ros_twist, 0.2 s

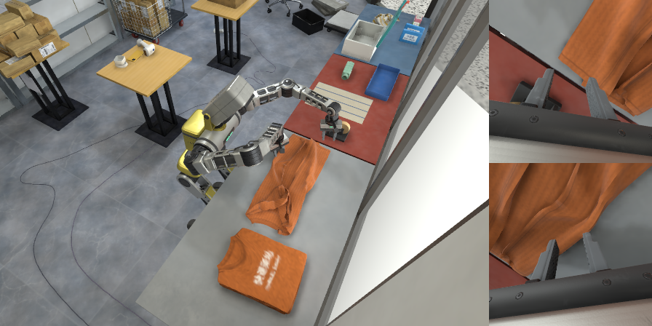R 345 143 93, 11 15 -98, -61 -77 -19, 36. L 565 349 115, 12 -2 -99, -95 -29 -11, 48. Base. Camera 622 -901 1391, -26 55 -80, 90 43 1

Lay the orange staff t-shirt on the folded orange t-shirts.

right_twist: {linear: {x: 0.017, y: 0.051, z: 0.013}, angular: {x: 0.15, y: -0.20, z: 0.59}}
right_gripper: {position: 0.039}
left_twist: {linear: {x: 0.001, y: -0.004, z: -0.015}, angular: {x: -0.08, y: -0.08, z: 0.39}}
left_gripper: {position: 0.048}
cmd_vel: {linear: {x: 0.000, y: 0.000}, angular: {z: 0.00}}
